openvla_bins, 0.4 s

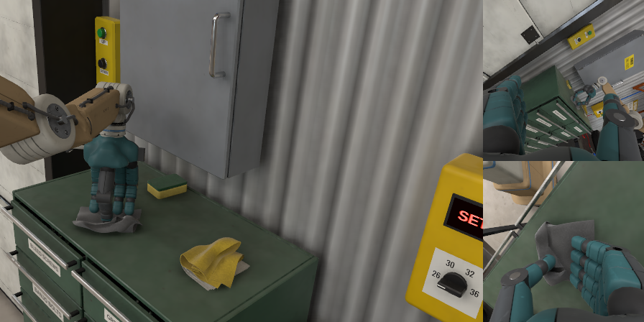R -319 114 1162, -9 98 19, -6 -20 98, 30, tips 0 -30 180, 43 26 183, 14 26 183, -14 26 183, -43 26 183. L -894 -23 1176, 88 -8 47, 33 -59 -73, 156, tips 0 96 180, 43 -93 184, 14 -93 184, -14 -93 184, -43 -93 184. Camera 634, 9 -91 -40

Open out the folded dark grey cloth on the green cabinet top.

127 129 127 128 128 128 48 128 128 128 128 128 128 128 128 128 128 128 128 128 128 128 128 128 128 128 128 128 255 128 128 128 128 128 128 128 128 128 128 128 128 128 128 128
